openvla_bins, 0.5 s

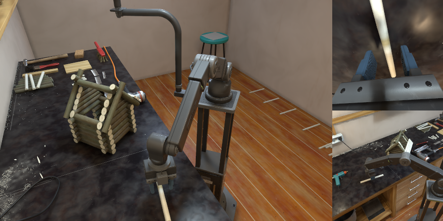R -17 247 816, 4 82 56, 98 -15 16, 51. Camera 701, -4 -83 -56

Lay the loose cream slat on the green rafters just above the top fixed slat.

128 143 138 128 128 128 137
